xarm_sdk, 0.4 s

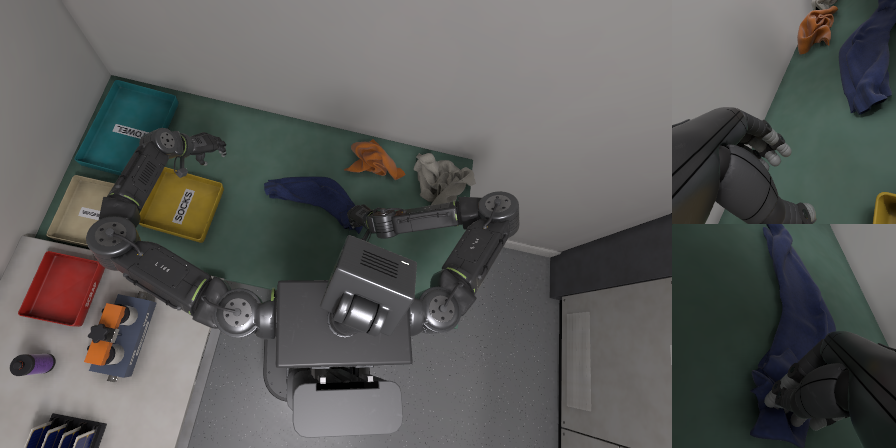R 380 -97 24, -8 -6 -99, 79 61 -10, 0, tips 12 43 103, 18 39 104, 3 43 106, -11 38 102, -23 40 92. L 553 347 132, 5 -7 -100, -54 84 -9, 45, tips 13 -10 104, 18 -68 105, 3 -68 105, -10 -68 102, -23 -70 92. Base. Camera 6 103 1213, 30 -11 -95, -2 -99 11
right.set_servo_cartesian([379.6, -97.2, 24.1, -174.1, -0.4, 127.8])
right.set_gripper_position(0)
right.move_thumb(12.3, 42.7, 103.2)
right.move_index(17.8, 38.6, 104.3)
right.move_middle(2.7, 43.3, 106.2)
right.move_ring(-10.7, 38.0, 101.7)
right.move_little(-23.2, 39.8, 91.7)
left.set_servo_cartesian([553.0, 346.5, 132.5, -175.0, 0.0, -147.5])
left.set_gripper_position(479)
left.move_thumb(12.8, -10.1, 104.4)
left.move_index(17.9, -68.3, 105.2)
left.move_middle(3.2, -68.0, 105.0)
left.move_ring(-10.3, -68.2, 102.2)
left.move_little(-22.8, -70.2, 92.0)
base.move(0.0, 0.0, 0.0)

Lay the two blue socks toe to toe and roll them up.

right.set_servo_cartesian([390.8, -87.6, 40.6, -156.2, 0.1, 129.6])
right.move_thumb(19.3, 79.0, 75.9)
right.move_index(14.8, 17.8, 91.9)
right.move_middle(4.6, 27.8, 97.3)
right.move_ring(-10.7, 37.9, 101.6)
right.move_little(-22.7, 40.4, 92.0)
left.set_servo_cartesian([553.3, 347.1, 132.0, -175.0, 0.0, -147.5])
left.set_gripper_position(478)
left.move_thumb(12.9, -10.3, 104.2)
left.move_index(17.5, -69.1, 105.2)
left.move_middle(3.2, -68.2, 105.0)
left.move_ring(-10.3, -68.2, 102.0)
left.move_little(-22.8, -70.3, 91.9)
base.move(0.1, 0.1, 0.0)
